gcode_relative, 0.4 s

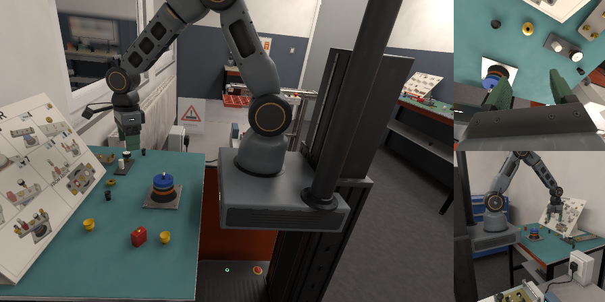R 461 -64 148, 0 0 -100, 53 -85 0, 69. Base. Camera 234 634 480, -10 -89 -44, -99 6 10

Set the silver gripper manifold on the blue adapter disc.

G91 G1 X92.5 Y-60.9 Z19.3 A-0.1 B-0.2 C-19.4 S68.7
